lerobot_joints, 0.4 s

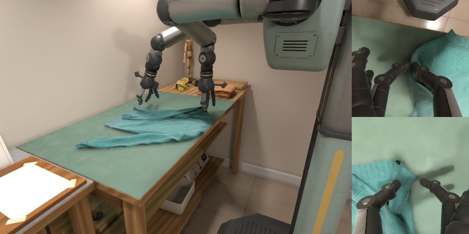R joints 92 3 -124 58 -51 2 -119, 725 -61 873, 34 0 -94, 0 -100 0, 34, tips 0 -26 145, 23 102 129, 0 25 147, -23 100 131. L joints 91 -8 -110 93 -70 -1 107, 392 -108 871, 0 0 -100, -10 99 0, 0, tips 0 9 145, 23 -78 145, 0 -7 148, -23 -78 145. Torso joints 772. Base. Camera 34 819 1207, 46 -81 -36, -87 -49 -1
{"right_j1.pos": 92.4, "right_j2.pos": 3.2, "right_j3.pos": -124.5, "right_j4.pos": 57.5, "right_j5.pos": -50.7, "right_j6.pos": 2.1, "right_j7.pos": -119.1, "right_grip.pos": 27, "right_thumb_x.pos": 0.0, "right_thumb_y.pos": -26.3, "right_thumb_z.pos": 144.8, "right_index_x.pos": 23.0, "right_index_y.pos": 102.5, "right_index_z.pos": 129.1, "right_middle_x.pos": 0.0, "right_middle_y.pos": 25.1, "right_middle_z.pos": 146.8, "right_ring_x.pos": -23.0, "right_ring_y.pos": 100.3, "right_ring_z.pos": 131.3, "left_j1.pos": 90.6, "left_j2.pos": -8.2, "left_j3.pos": -110.0, "left_j4.pos": 93.3, "left_j5.pos": -69.8, "left_j6.pos": -0.7, "left_j7.pos": 107.1, "left_grip.pos": 0, "left_thumb_x.pos": 0.0, "left_thumb_y.pos": 9.0, "left_thumb_z.pos": 145.3, "left_index_x.pos": 23.0, "left_index_y.pos": -77.7, "left_index_z.pos": 145.4, "left_middle_x.pos": 0.0, "left_middle_y.pos": -6.6, "left_middle_z.pos": 148.0, "left_ring_x.pos": -23.0, "left_ring_y.pos": -77.8, "left_ring_z.pos": 144.8, "t1.pos": 772.3, "forward.pos": 0.0, "left.pos": 0.0, "turn_left.pos": 0.0}

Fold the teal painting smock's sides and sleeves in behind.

{"right_j1.pos": 91.4, "right_j2.pos": 5.6, "right_j3.pos": -120.0, "right_j4.pos": 58.1, "right_j5.pos": -53.9, "right_j6.pos": 0.2, "right_j7.pos": -107.9, "right_grip.pos": 27, "right_thumb_x.pos": 0.0, "right_thumb_y.pos": -26.5, "right_thumb_z.pos": 144.7, "right_index_x.pos": 23.0, "right_index_y.pos": 102.1, "right_index_z.pos": 129.7, "right_middle_x.pos": 0.0, "right_middle_y.pos": 25.0, "right_middle_z.pos": 147.1, "right_ring_x.pos": -23.0, "right_ring_y.pos": 103.3, "right_ring_z.pos": 128.1, "left_j1.pos": 90.1, "left_j2.pos": -1.0, "left_j3.pos": -109.0, "left_j4.pos": 100.6, "left_j5.pos": -65.6, "left_j6.pos": -4.7, "left_j7.pos": 106.4, "left_grip.pos": 0, "left_thumb_x.pos": 0.0, "left_thumb_y.pos": -21.7, "left_thumb_z.pos": 126.0, "left_index_x.pos": 23.0, "left_index_y.pos": -77.6, "left_index_z.pos": 145.5, "left_middle_x.pos": 0.0, "left_middle_y.pos": 39.1, "left_middle_z.pos": 112.3, "left_ring_x.pos": -23.0, "left_ring_y.pos": -77.8, "left_ring_z.pos": 144.8, "t1.pos": 772.3, "forward.pos": 0.1, "left.pos": 0.1, "turn_left.pos": 0.0}
